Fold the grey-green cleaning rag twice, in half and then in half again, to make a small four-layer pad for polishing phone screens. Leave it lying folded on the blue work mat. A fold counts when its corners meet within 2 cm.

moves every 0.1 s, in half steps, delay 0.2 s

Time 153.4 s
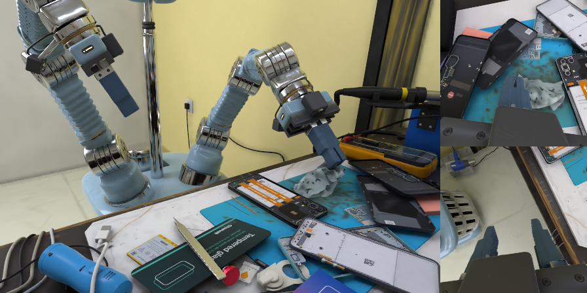C521 R462537390549587507531490405050e400522448 L553556375540564434408522466002e522535492

L444482479518504467500
L447498479516506468500
L450514479513506471500
L455522482512504475500
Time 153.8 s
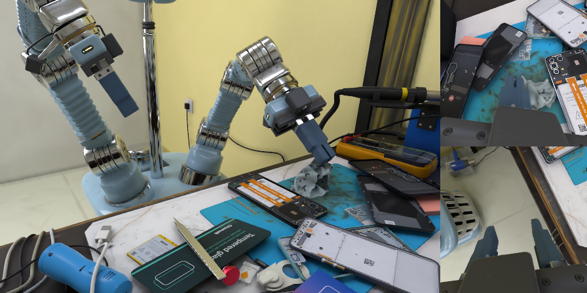C521 R462537390548587507531490405050e400522448 L545553372549563439413541472002e512539483

L465528486510504479500
L476528492507502485500
L487518498
hold
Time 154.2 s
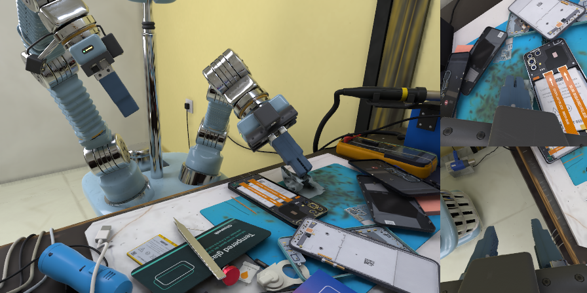C521 R462537390548587507531490405050e400522448 L537558368557559443420556478002e506542480

hold
hold
hold
L511482506494500514500
L522468509489498527500
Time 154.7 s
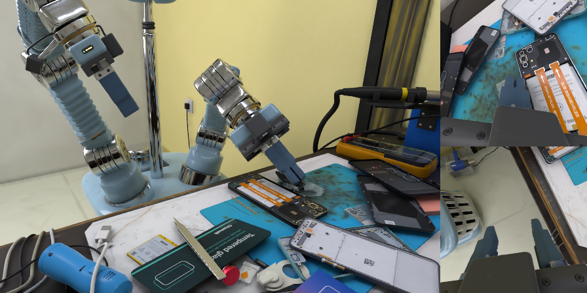C521 R462537390549587507531490405050e400522448 L535560368558558443422559479002e504542479

L535460516485494534500
L540464522485492534500
L549472528486490532500
L553482532489486529500
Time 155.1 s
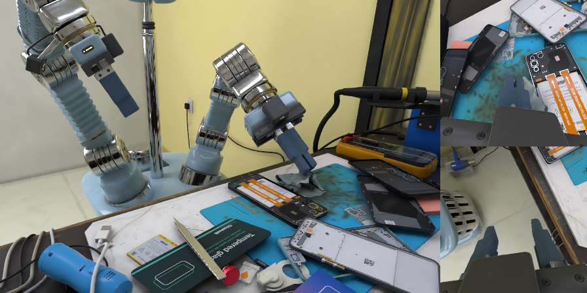C521 R462537390549587507531490405050e400522448 L540555369549563440413542473002e509542481

L553502535491484528500
L550516535491484528500
L544522532491486525500
L537526528494488522500
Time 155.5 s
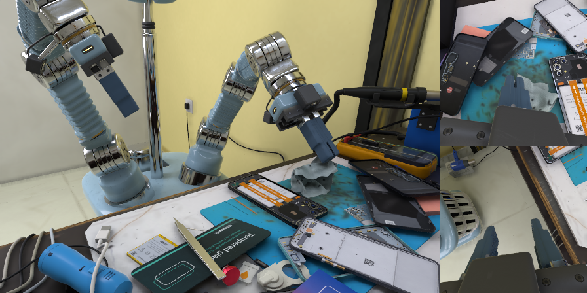C521 R462537390549587507531490405050e400522448 L552554377540569439410518460002e519537488

L532526525492490521500e539492529
L526526522492492518500
L515516513494496511500
hold
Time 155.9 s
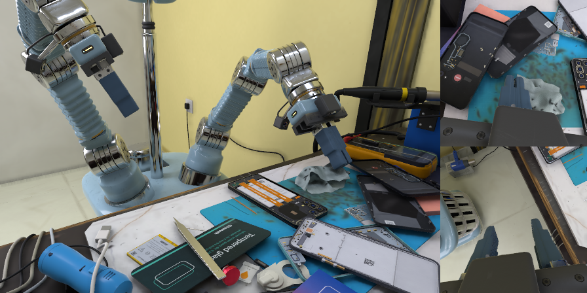C521 R462537390549587507531490405050e400522448 L559560381535571439412502453002e527534495

L500498503
hold
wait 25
R540502493500502494495
R581508484500504489491
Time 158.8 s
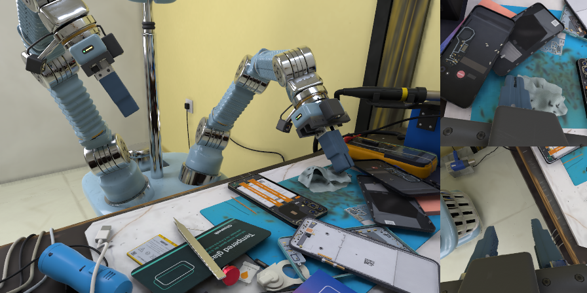C521 R462537390548587507531490405050e400522448 L560561382534571438412500453002e528534496

R602514480500506486500
R602512480502506484495
R604512481502506484500e536524457
R602512480502506484496
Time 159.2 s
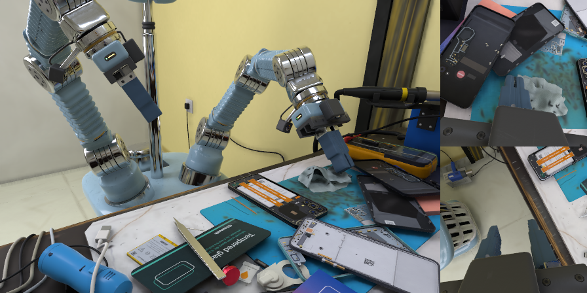C521 R478540386555583506527489405036e406525442 L560561382534571438412500453002e528534496

R601512481500506486500
R601510481499506484495
R601512481500506483500
R601514479500506483496
